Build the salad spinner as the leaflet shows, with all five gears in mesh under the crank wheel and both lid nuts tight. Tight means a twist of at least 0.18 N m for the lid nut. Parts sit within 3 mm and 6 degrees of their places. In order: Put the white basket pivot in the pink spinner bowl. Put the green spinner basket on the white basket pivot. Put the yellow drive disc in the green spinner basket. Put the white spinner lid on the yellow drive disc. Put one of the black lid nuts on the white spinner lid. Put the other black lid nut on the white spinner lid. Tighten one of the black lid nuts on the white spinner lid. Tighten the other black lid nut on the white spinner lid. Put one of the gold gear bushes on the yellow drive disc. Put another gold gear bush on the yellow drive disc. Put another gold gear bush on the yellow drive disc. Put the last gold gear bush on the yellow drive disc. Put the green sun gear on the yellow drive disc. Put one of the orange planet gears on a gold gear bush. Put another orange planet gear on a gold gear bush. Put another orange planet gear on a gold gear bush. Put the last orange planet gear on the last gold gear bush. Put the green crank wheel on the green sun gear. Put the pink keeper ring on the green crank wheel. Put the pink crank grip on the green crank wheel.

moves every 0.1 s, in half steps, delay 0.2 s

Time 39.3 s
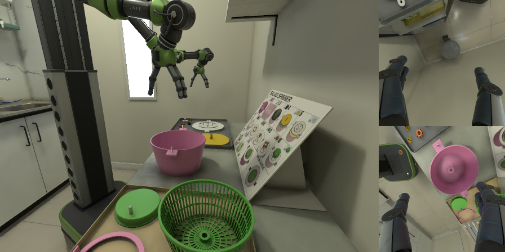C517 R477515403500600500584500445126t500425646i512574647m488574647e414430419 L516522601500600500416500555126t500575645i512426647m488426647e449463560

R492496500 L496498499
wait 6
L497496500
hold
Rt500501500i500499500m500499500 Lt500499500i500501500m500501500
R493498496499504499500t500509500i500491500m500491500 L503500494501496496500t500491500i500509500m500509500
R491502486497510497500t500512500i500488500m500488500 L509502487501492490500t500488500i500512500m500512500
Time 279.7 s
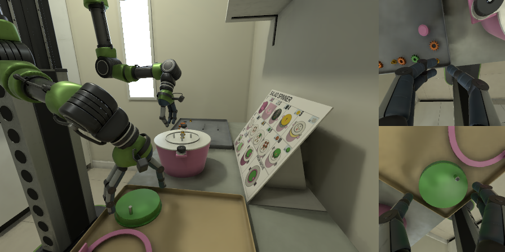C517 R466570342500600500420500440116t500433645i512566647m488566647e378490369 L473555446506599511459513410018t500518646i512482647m488483647e395491482

L490558520
L495534509
L497516503500500500500
hold
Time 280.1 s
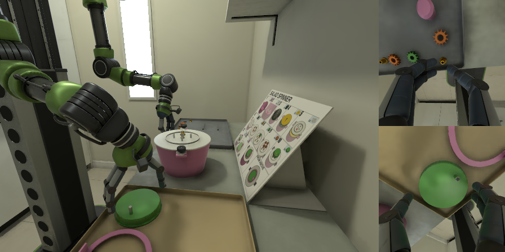C517 R466570342500600500420500440116t500433645i512566647m488566647e378490369 L470569454505599512460513409018t500518646i512482647m488483647e392491483

hold
hold
L496514499
L494528497
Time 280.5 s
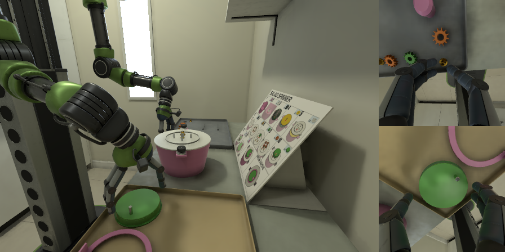C517 R466570342500600500420500440116t500433645i512566647m488566647e378490369 L470572454505599512460513409018t500518646i512482647m488483647e393491483

L494532497
L497526497
L499516499
L497510500
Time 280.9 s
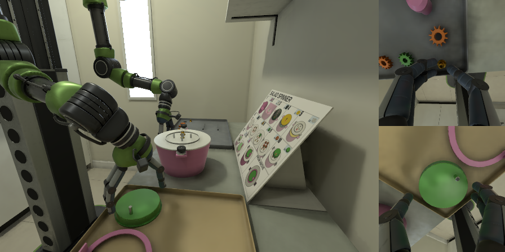C517 R466570342500600500420500440116t500433645i512566647m488566647e378490369 L469576454505599512460513409018t500518646i512482647m488483647e393491483

L499504501
hold
hold
hold
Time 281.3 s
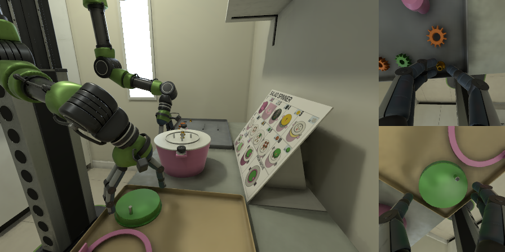C517 R466570342500600500420500440116t500433645i512566647m488566647e378490369 L469577454505599512460513409018t500518645i512482647m488483647e394491483

Lt500495500i500506500m500505500
hold
Lt500495500i500506500m500505500
Lt500495500i500506499m500505500
Lt500496500i500506499m500505500
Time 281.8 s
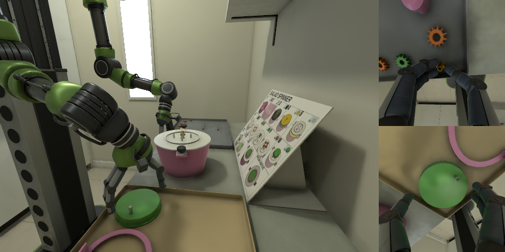C517 R466570342500600500420500440116t500433645i512566647m488566647e378490369 L469577454505599512460513409010t500514645i512487647m488487647e394491483

Lt500496500i500506500m500505500
Lt500499500i500501500m500501500
Lt500498499i500502499m500503499
Li500502498m500502498
L497498500
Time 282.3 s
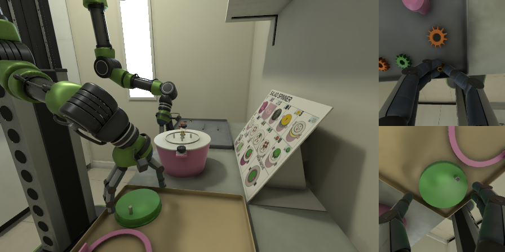C517 R466570342500600500420500440116t500433645i512566647m488566647e378490369 L469577454505599512460513409003t500511646i512491647m488490648e394491483

L497482500
L497460500
L501432496
L502412486
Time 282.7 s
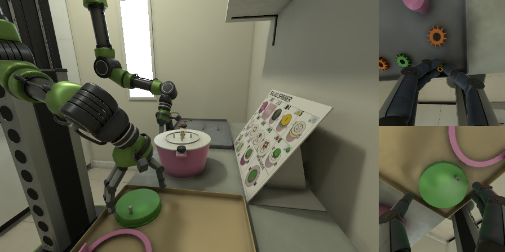C517 R466570342500600500420500440116t500433645i512566647m488566647e378490369 L469576454505599512460513409004t500511645i512490647m488489647e394491483

L507400466
L510394447
L514394431
L518398421
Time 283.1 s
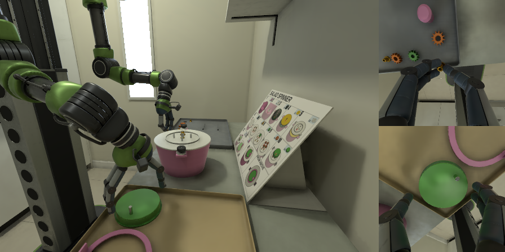C517 R466570342500600500420500440116t500433645i512566647m488566647e378490369 L470562450505599512460513409004t500511645i512490647m488489647e392491484

L521412408
L524430397
L524456384
L525476377
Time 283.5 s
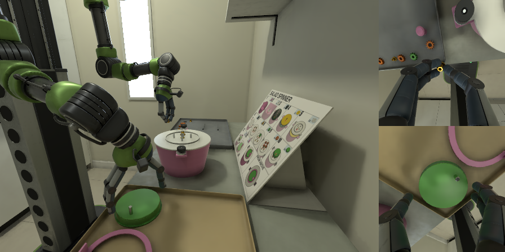C517 R466570342500600500420500440116t500433645i512566647m488566647e378490369 L473546437506599512460514409004t500511645i512490647m488489647e397491481

L527490373
L527494373
L525496377
L523498388
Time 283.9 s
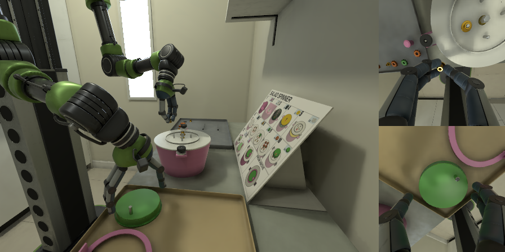C517 R466570342500600500420500440116t500433645i512566647m488566647e378490369 L478542416505599513460514409004t500511645i512491647m488489647e408489473

L517506418
L510512450
L503512476
L500508492
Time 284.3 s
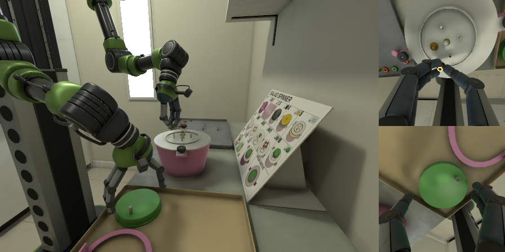C517 R466570341500600500420500440116t500433645i512566647m488566647e378490369 L482542399505599513460514409003t500511645i512491647m488489647e418485463

hold
hold
hold
hold
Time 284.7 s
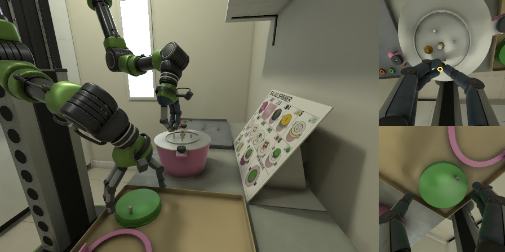C517 R466570342500600500420500440116t500433645i512566647m488566647e378490370 L482544397505599512460513409003t500511645i512491647m488489647e419484461

hold
L500500500
L501502496499500499500
L504502493
L505504491497500497500
L507506493497500497500
L505508494497500497500
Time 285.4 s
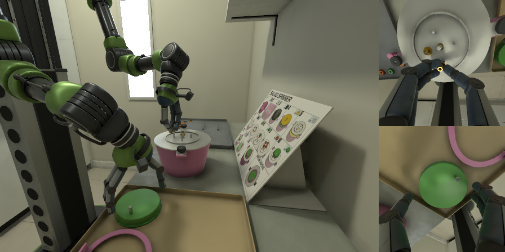C517 R466570342500600500420500440116t500433645i512566647m488566647e378490369 L483544396506599512460513409003t500511645i512491647m488489647e420484460

L503510497
L500512500
L499512501
L499512501
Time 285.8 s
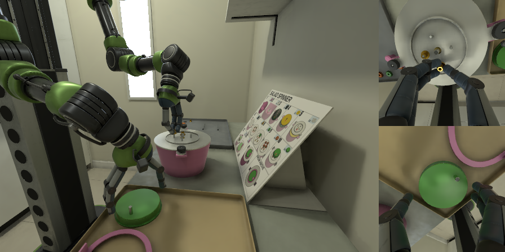C517 R466570341500600500420500440116t500433645i512566647m488566647e378490369 L484546395507599510460512409003t500511645i512491647m488489647e420483460

L499512501
L499512501
L499512501
L499512501
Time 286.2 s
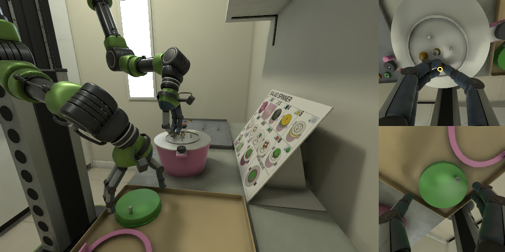C517 R466570342500600500420500440116t500433645i512566647m488566647e378490369 L484548395507599510460512409004t500511645i512491647m488489647e420483460

hold
hold
hold
Li500502499
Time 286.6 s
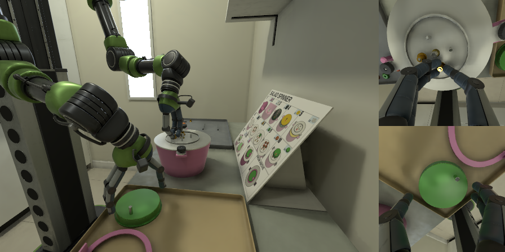C517 R466570342500600500420500440116t500433645i512566647m488566647e378490369 L484550395507599510460512409003t500510645i512490647m488489647e421483459

Lt500501500i500499500m500501500
Lt500505500i500495500m500497500
Lt500508501i500493500m500494500
Lt500508501
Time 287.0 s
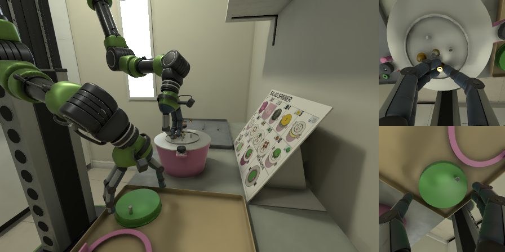C517 R466570342500600500420500440116t500433645i512566647m488566647e378490369 L484550395507599510460512409004t500510645i512490647m488489647e421483459

L497498503t500508501
L497482503t500508501
L496464507500498500500
L497456536500490500500t500502501
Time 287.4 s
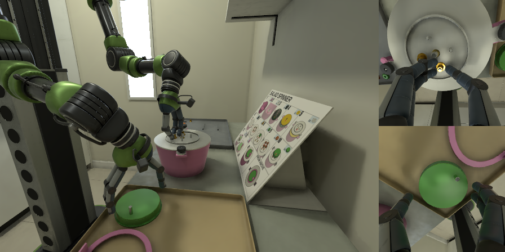C517 R466570342500600500420500440116t500433645i512566647m488566647e378490369 L484550395507599510460512409016t500517645i512484646m488483647e421483459

L496462570500478500500t500498500
L496474605501468501500
L497486625501462501500
L496496635501458501500
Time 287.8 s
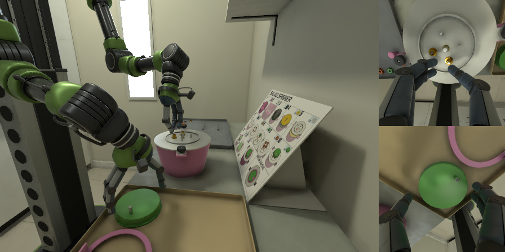C517 R466570341500600500420500440116t500433645i512566647m488566647e378490369 L484544401506599511467512406019t500520646i512483647m488483647e418485463

L495500636501456501500
L495504636501456501500
L495506636501456501500
L496516635501458501500
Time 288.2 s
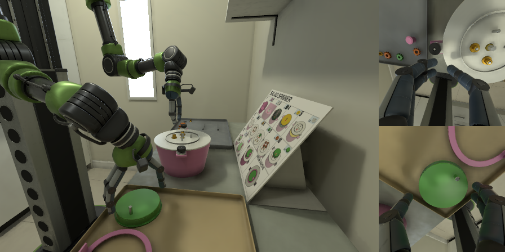C517 R466570342500600500420500440116t500433645i512566647m488566647e378490369 L484543423503599512490512401018t500519645i512483647m488483647e409489474

L496526635503458500500
L496538632503458500500
L496544629503458500500
L497548628501460501500
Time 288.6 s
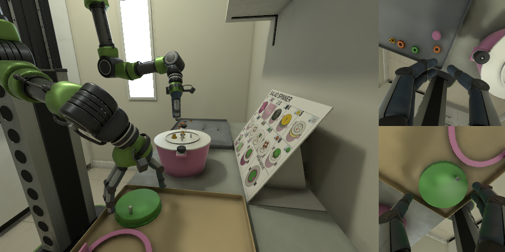C517 R466570342500600500420500440116t500433645i512566647m488566647e378490369 L483546445499599512514512402018t500519645i512483647m488483647e400491481

L496548629501460501500
L496550629501460501500
L495550628503460500500
L496548629503460500500
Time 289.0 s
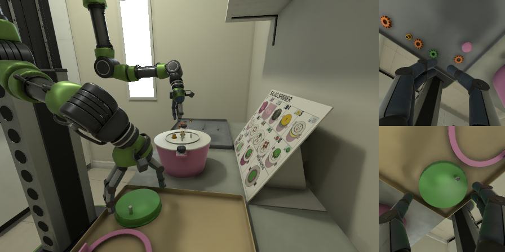C517 R466570342500600500420500440116t500433645i512566647m488566647e378490369 L483554467495599511537513408018t500519645i512483647m488483647e394491484

L496550626503460500500
L497552611501464501500
L497556589501472501500
L498552558503482500500
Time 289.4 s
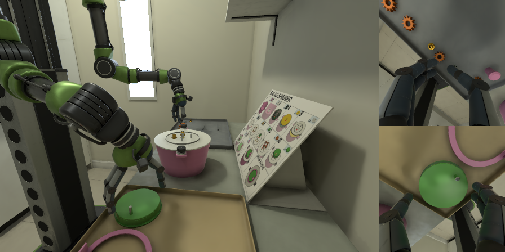C517 R466570342500600500420500440116t500433645i512566647m488566647e378490369 L482562488492599510557513419018t500519645i512483647m488483647e392491484

L498544528
L498528511
L497514503
hold
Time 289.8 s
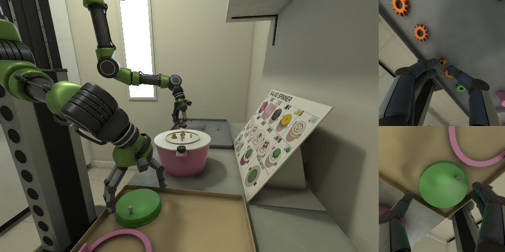C517 R466570342500600500420500440116t500433645i512566647m488566647e378490369 L482571497490599510565514425018t500519645i512483647m488483647e395491485

L499502499
hold
hold
hold
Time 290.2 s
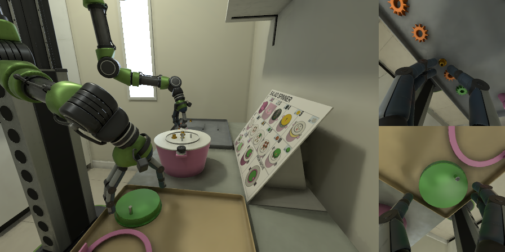C517 R466570342500600500420500440116t500433645i512566647m488566647e378490369 L482572497490599510565514425018t500519645i512483647m488483647e395491485

hold
hold
hold
L499498499
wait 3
L497504500500494500500
L496508499500490500500
L496516499500486500500
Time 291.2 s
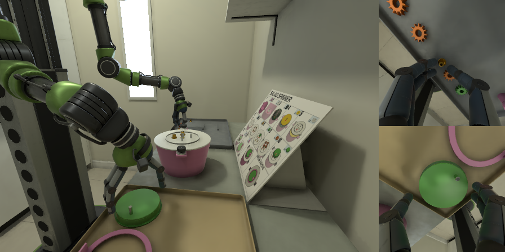C517 R466570342500600500420500440116t500433645i512566647m488566647e378490369 L482572497490599510565514426018t500519645i512483647m488483647e395491485

L496522499500486500500
L496522499
L497518500
L497512500
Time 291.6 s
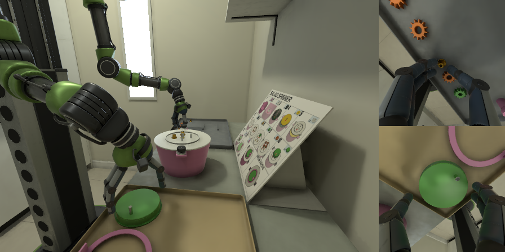C517 R466570342500600500420500440116t500433645i512566647m488566647e378490369 L482575497489599510570514431018t500519645i512483647m488483647e395491485

hold
hold
hold
hold
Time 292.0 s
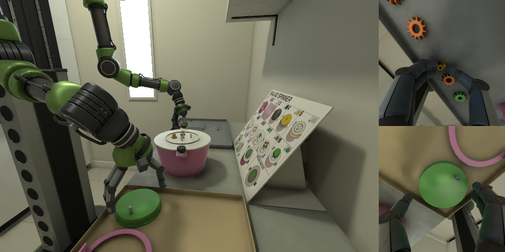C517 R466570342500600500420500440116t500433645i512566647m488566647e378490369 L482577496489599509571514431018t500518645i512483647m488483647e396491485

L499500501t500496500i500505500m500505500
L500500503
Lt500496500i500505500m500505500
Lt500496500i500505500m500506500
L500500500t500496500i500505500m500505500
Lt500496500i500505500m500506500
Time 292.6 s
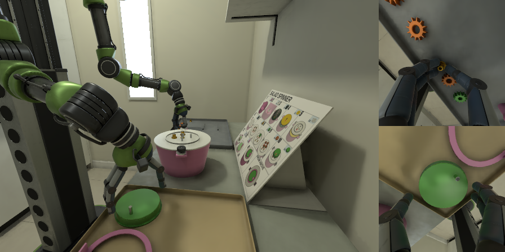C517 R466570342500600500420500440116t500433645i512566647m488566647e378490369 L482577497489599509571514431009t500514645i512488647m488487647e396491485

Lt500496500i500505500m500506500
Lt500499499i500502499m500502499
Lt500498499i500503498m500503498
L499496501
L499478501
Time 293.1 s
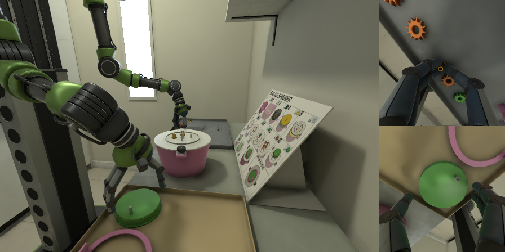C517 R466570342500600500420500440116t500433645i512566647m488566647e378490369 L482577497489599510571514431003t500512646i512491648m488491648e396491485

L499456499i500502499
L499432483499502499500
L500418459500506500500
L502420426500510500500
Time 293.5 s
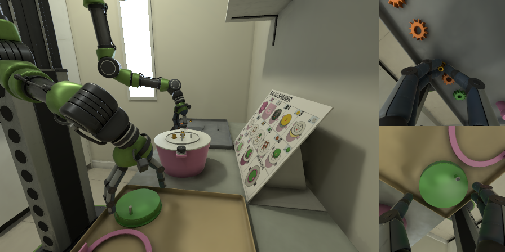C517 R466570342500600500420500440116t500433645i512566647m488566647e378490369 L482574497489599510571514431003t500512645i512491647m488491647e395491485

L505428396500514500500
L506438378500516500500
L505442370499518501500
L505444370497518500500
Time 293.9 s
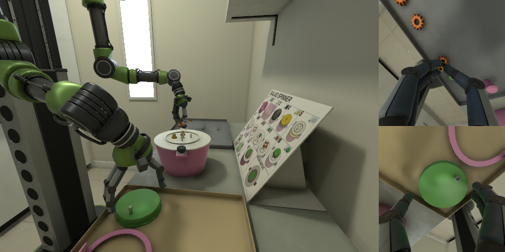C517 R466570342500600500420500440116t500433645i512566647m488566647e378490369 L483562487490599510568514428003t500512645i512491647m488491647e392491484

L505442370497518500500
L505442370497518500500
L507444368497518500500
L506448365500518500500
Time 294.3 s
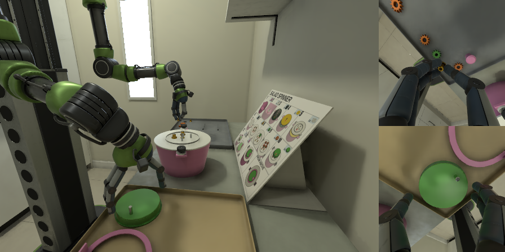C517 R466570342500600500420500440116t500433645i512566647m488566647e378490369 L484552465491599511560514421003t500512645i512491647m488491647e393491484

L506458362499518501500
L508470361499520501500
L506480360497520500500
L506488360499520499500
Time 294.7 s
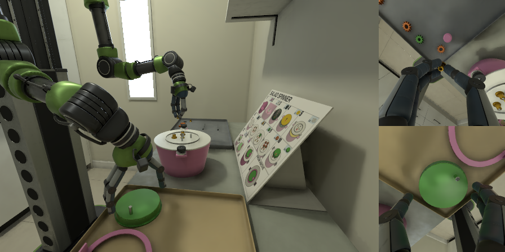C517 R466570342500600500420500440116t500433645i512566647m488566647e378490369 L486544443492599512552515416003t500512645i512491647m488491647e400491481

L506494357499520499500
L506496357497520500500
L506496357497520500500
L505496364497518500500
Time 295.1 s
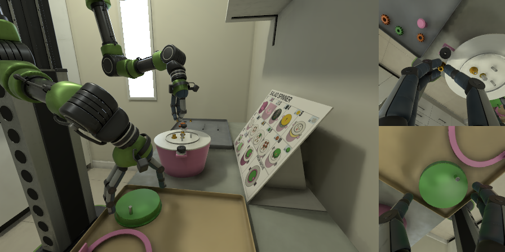C517 R466570342500600500420500440116t500433645i512566647m488566647e378490369 L487542419494599513541515410003t500512645i512491647m488491647e409489473

L506498375499516499500
L503506405499512499500
L501512439499508499500
L500512470
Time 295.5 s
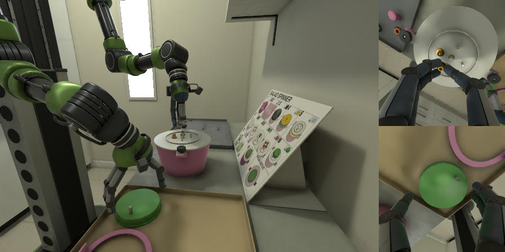C517 R466570341500600500420500440116t500433645i512566647m488566647e378490369 L489541396495599513531514406003t500512645i512491647m488491647e419484461

L499508489
L499502499497502500500
hold
L499498501
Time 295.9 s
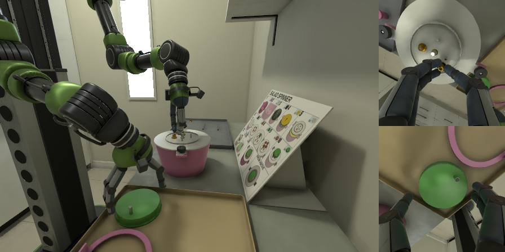C517 R466570341500600500420500440116t500433645i512566647m488566647e378490370 L489543388496599514528514405003t500512645i512491647m488491647e422481455

hold
hold
L501500501
L504502501
L508504500500500497500
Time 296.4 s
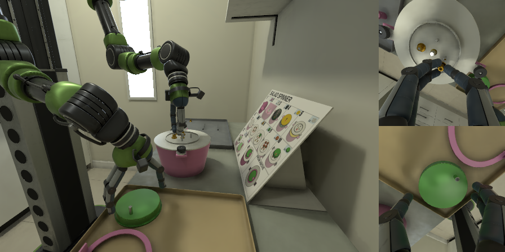C517 R466570341500600500420500440116t500433645i512566647m488566647e378490369 L489544388496599513527513405003t500512645i512491647m488491647e422481456

L510504501
L510506501
L510508501500500497500
L507510501
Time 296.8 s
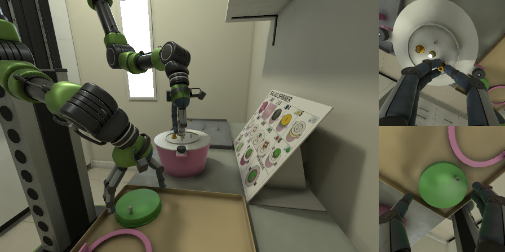C517 R466570341500600500420500440116t500433645i512566647m488566647e378490369 L491544388496599513528513405003t500512645i512491647m488491647e423481455

L503512500
L499512501
L499512501
L499512501
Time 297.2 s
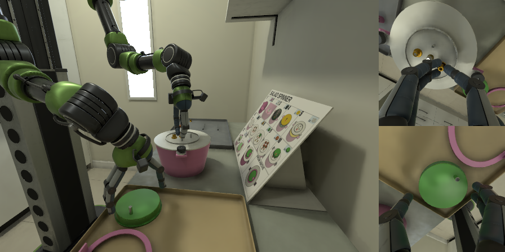C517 R466570341500600500420500440116t500433645i512566647m488566647e378490369 L492546387497599513528513405003t500512645i512491647m488491647e424480454

L499512501
L499512501
L499512501
hold
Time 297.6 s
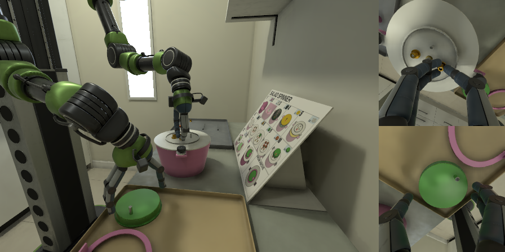C517 R466570342500600500420500440116t500433645i512566647m488566647e378490370 L492548387497599513528513405003t500512645i512491647m488491647e424480454

L499504501
hold
hold
L499498501
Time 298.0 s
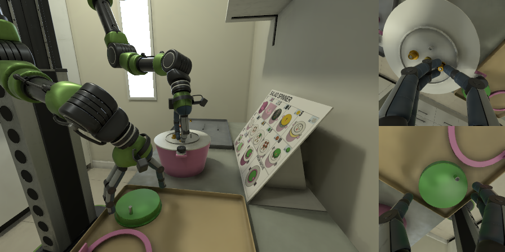C517 R466570342500600500420500440116t500433645i512566647m488566647e378490370 L492550387498599513528513405003t500511645i512491647m488491647e424480454

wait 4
L499500501t500499499i500501499m500502499
L497502503500498500500t500502500i500497500m500498499
L497502503500500500500t500506501i500493500m500494500
L497502503t500507501i500493500m500493500
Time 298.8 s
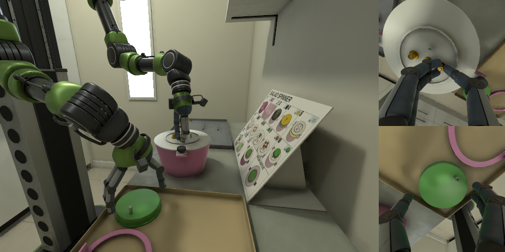C517 R466570342500600500420500440116t500433645i512566647m488566647e378490369 L492550387498599513528513405004t500511645i512491647m488490647e424480454

Lt500508501i500494500m500494500
L499498501t500508501
L499480501t500507501
L498462509500498500500t500506501
